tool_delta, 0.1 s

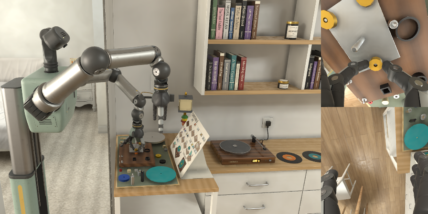R 8 501 1278, 0 100 0, -3 0 100, 126, tips 0 -75 145, 23 74 147, 0 74 147, -23 74 147. L -138 877 1789, -5 100 2, 91 5 -41, 20, tips 0 22 144, 23 -93 138, 0 -16 146, -23 -93 137. Base. Camera 954, 1 32 95, 100 -2 0

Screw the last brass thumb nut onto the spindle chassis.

R500499500 L499500500500500510501t500501500i500497498m500500500r500495497 B500500500
